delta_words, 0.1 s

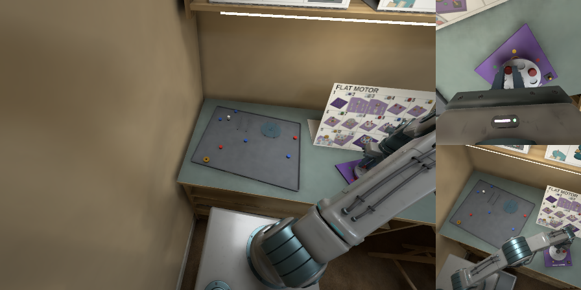R 642 630 359, 0 100 0, 93 0 -37, 17. Base. Camera 684, 0 80 60, 100 0 0

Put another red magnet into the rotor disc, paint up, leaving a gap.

R right 0 close 5 B500500500
